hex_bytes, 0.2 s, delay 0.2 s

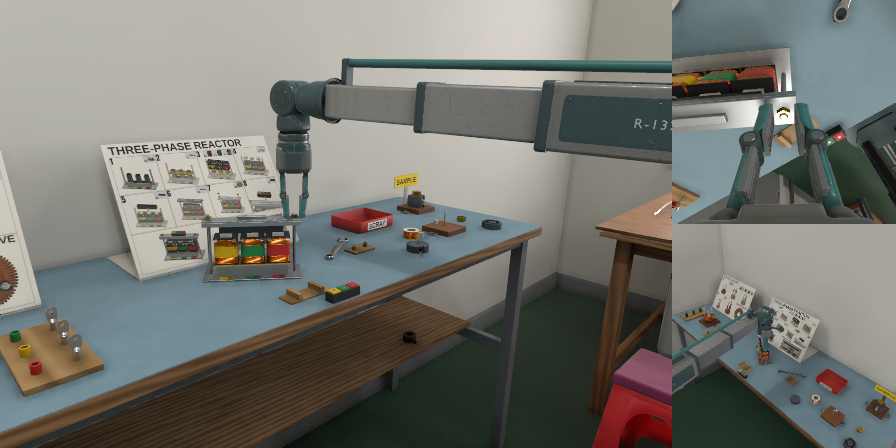R -85 243 1016, 0 100 0, 100 0 10, 20. Base. Camera 384, 0 26 97, 100 -1 0

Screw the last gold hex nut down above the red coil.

800800800800800800FC6800800800
